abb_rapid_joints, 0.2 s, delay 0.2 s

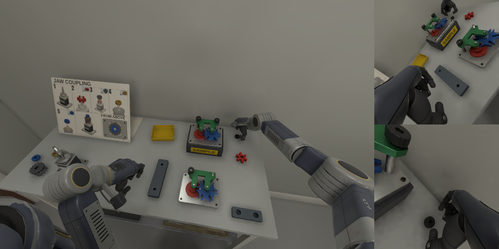R joints 18 66 -82 34 68 -37 2, 714 -168 31, 0 0 -100, 97 26 0, 26, tips 16 18 106, 17 76 108, 6 44 74, -10 40 66, -21 39 60. L joints 79 -13 -45 137 21 -105 -46, 323 234 142, 0 0 -100, -94 34 0, 20, tips 17 -22 106, 17 -71 108, 6 -44 74, -10 -40 66, -21 -39 59. Torso joints 682. Base. Camera 113 12 684, 69 11 -72, 16 -99 0
T_ROB_R: MoveAbsJ [18.2,65.5,-82.1,33.7,68.3,-36.7,2.4], vmax, fine, tool0;
T_ROB_R: g_MoveTo 26.2;
T_ROB_R: Set_thumb [16.3,18.5,106.5];
T_ROB_R: Set_index [16.6,75.8,107.6];
T_ROB_R: Set_middle [6.2,43.6,74.2];
T_ROB_R: Set_ring [-9.7,40.3,65.9];
T_ROB_R: Set_little [-20.9,38.7,60.0];
T_ROB_L: MoveAbsJ [78.8,-12.6,-45.5,136.9,21.5,-104.7,-45.8], vmax, fine, tool0;
T_ROB_L: g_MoveTo 20.2;
T_ROB_L: Set_thumb [17.0,-22.4,106.3];
T_ROB_L: Set_index [16.6,-71.5,108.0];
T_ROB_L: Set_middle [6.2,-43.6,74.2];
T_ROB_L: Set_ring [-10.1,-40.1,65.7];
T_ROB_L: Set_little [-21.4,-38.7,59.3];
Set_torso [681.8];
Set_base [0.0,0.0,0.0];

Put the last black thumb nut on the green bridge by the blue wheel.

T_ROB_R: MoveAbsJ [16.2,63.8,-80.7,29.4,69.6,-34.3,-1.0], vmax, fine, tool0;
T_ROB_R: g_MoveTo 17.4;
T_ROB_R: Set_thumb [16.3,23.5,106.5];
T_ROB_R: Set_index [17.6,67.3,107.6];
T_ROB_R: Set_middle [6.3,43.1,74.1];
T_ROB_R: Set_ring [-9.7,40.4,65.9];
T_ROB_R: Set_little [-20.7,38.6,60.1];
T_ROB_L: g_MoveTo 20.6;
T_ROB_L: Set_thumb [17.5,-22.3,106.6];
T_ROB_L: Set_middle [6.2,-43.5,73.4];
T_ROB_L: Set_ring [-10.2,-40.1,65.7];
T_ROB_L: Set_little [-21.2,-38.6,59.3];
Set_base [0.2,0.2,0.0];
